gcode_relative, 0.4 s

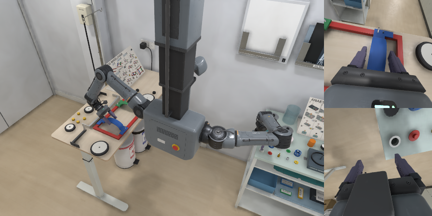R 436 -440 865, 0 0 -100, 0 -100 0, 94. L 70 567 946, 2 -79 -62, -100 -3 1, 62. Base. Camera -884 -430 2228, 65 38 -66, 50 -87 -1

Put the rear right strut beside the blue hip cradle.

T2 G91 G1 X19.6 Y39.2 Z42.2 A5.7 B4.0 C4.0 S58.5
